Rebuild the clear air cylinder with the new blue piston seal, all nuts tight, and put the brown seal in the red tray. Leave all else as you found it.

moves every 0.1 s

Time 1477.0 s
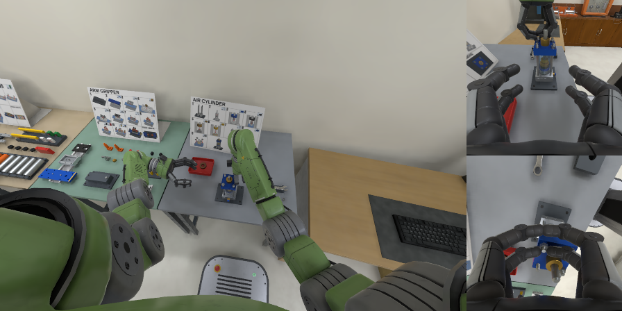C554 R508672346500600500511500401000t519494630i518504630m482511631r482487631e537624275 L454669348595526485485500401073t518544647i518456647m482457647r482544646e428617297

Rt500492501i500510501m500504500r500498500
Rt500492501i500511501m500505500r500497500
Rm500506500r500496500
Rm500503500r500498500
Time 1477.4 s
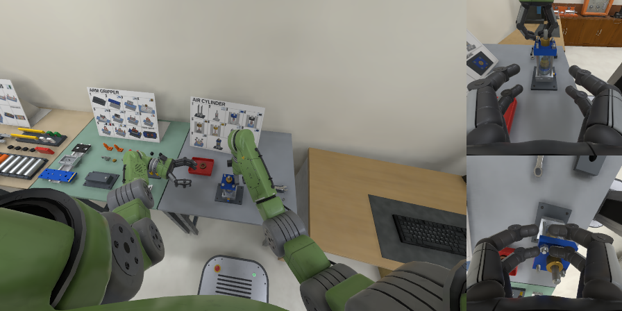C554 R509672346500600500511500401013t519485631i518514630m482515631r482485631e536624275 L453669348595526485485500401073t518544647i518456647m482457647r482544646e428617297

Rm500501500
R500499499500497500500
R500499501500481500500
R499499504500463500500
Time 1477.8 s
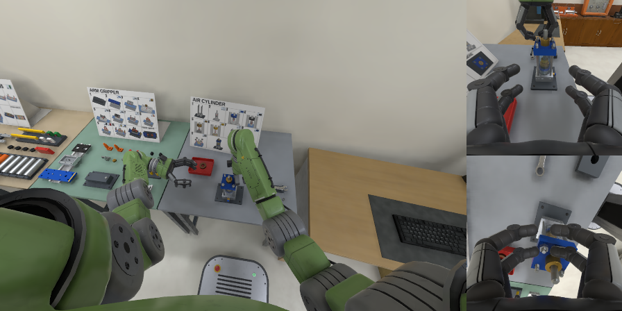C554 R509672346500600500515500401015t519485631i518516630m482516631r482484630e536623275 L453669348595526485485500401073t518544647i518456647m482457647r482544646e428617297

R498499505500453500500
R497499506500451501500
R496499504501451501500
R495499503501455501500
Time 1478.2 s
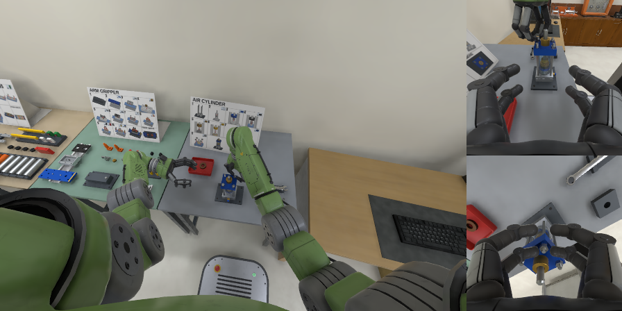C554 R507672348500600499573499431015t519485631i518516630m482516631r482484630e535620277 L453669348595526485485500401073t518544647i518456647m482457647r482544646e428617297

R497500501500471500500
R499499500
hold
R501499499501500500500
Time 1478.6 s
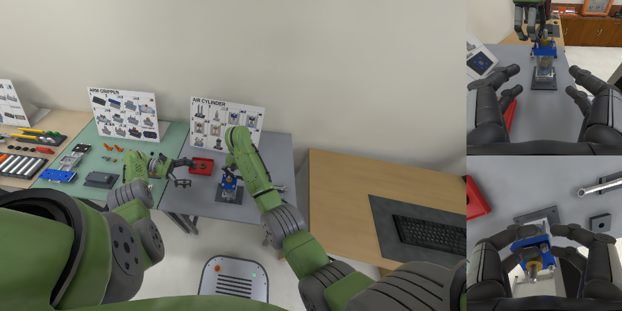C554 R506672349500600500592500460015t519485631i518516630m482516631r482484630e535619278 L453669348595526485485500401073t518544647i518456647m482457647r482544646e428617297

hold
Rt500503500i500497500m500497500r500503500
Rt500505500i500495500m500495500r500505500
Rm500495500
